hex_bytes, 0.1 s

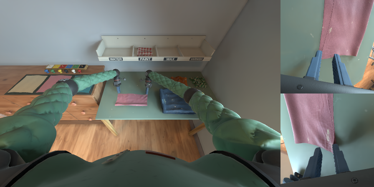R 73 827 643, -11 79 -61, -9 60 79, 23. L -239 828 658, 11 78 -61, -9 -60 -79, 23. Base. Head 0 52. Camera 1621, 0 79 61, 100 0 0

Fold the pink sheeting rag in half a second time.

7FE83F7C37D07FD7FCC768017C07C583E80180AC77800800800800800
